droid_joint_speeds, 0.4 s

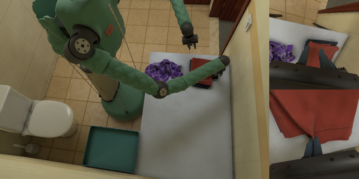R joints 50 -1 -65 55 47 -81 37, 842 177 69, -1 8 -100, -20 98 8, 3. L joints 33 59 -64 121 38 -74 -18, 620 297 164, 31 0 -95, 93 20 31, 31. Torso joints 947. Base. Camera 645 -664 1547, -23 33 -92, 94 33 -11

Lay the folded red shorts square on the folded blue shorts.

[-0.15, 0.11, 0.30, 0.08, 0.34, 0.25, -0.31, 0.98, 0.00, 0.00, 0.00, 0.00, 0.00, 0.00, 0.00, 0.72, 0.000, 0.000, 0.000, 0.000]
